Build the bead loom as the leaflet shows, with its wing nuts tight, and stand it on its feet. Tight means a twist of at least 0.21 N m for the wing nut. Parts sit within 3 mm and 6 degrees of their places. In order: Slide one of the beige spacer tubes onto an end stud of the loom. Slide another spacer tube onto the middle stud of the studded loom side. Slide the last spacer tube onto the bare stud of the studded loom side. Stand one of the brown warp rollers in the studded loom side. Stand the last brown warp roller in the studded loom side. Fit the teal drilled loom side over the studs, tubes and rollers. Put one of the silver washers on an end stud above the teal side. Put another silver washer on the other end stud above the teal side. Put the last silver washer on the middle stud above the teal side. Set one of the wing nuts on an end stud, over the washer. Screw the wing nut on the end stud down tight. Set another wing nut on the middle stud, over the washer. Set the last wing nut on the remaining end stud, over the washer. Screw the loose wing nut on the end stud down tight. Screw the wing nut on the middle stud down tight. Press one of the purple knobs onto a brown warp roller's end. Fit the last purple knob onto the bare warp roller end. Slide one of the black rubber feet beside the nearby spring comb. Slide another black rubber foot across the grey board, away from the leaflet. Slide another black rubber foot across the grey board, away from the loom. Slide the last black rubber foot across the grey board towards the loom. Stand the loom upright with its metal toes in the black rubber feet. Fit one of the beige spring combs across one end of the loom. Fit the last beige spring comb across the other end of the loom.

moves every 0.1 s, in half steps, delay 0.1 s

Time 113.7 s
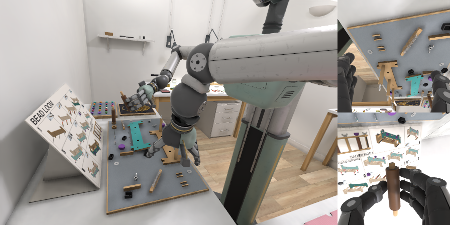C522 R458560431439535429567475430017t500482645i523517646m500516646r477516647e519501551 L511574358496592540400499493126t500576645i523426647m500426647r477426647e580487299

R504494501496492517500e504512499
R505496503494490520500e504516501
R505496505492490520500
R505492503493490522500
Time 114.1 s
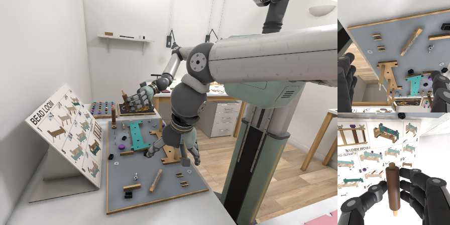C522 R459559432440524423575482436017t500482645i523517646m500516646r477516647e519503551 L511574358496592540400499493126t500576645i523426647m500426647r477426647e580487299

R504492501493490522500
R506494501494488520500
R507494503494488520500
R504492501493490522500
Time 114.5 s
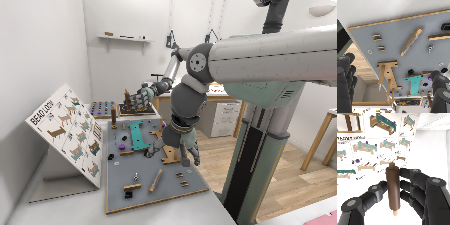C522 R459558432444511418582491443017t500482645i523517646m500516646r477516647e519505550 L511574358496592540400499493126t500576645i523426647m500426647r477426647e580487299

R504494501492492520500
R510494500495496515500i500495498m500496499
R516494497497502513500
R523494495498510509500
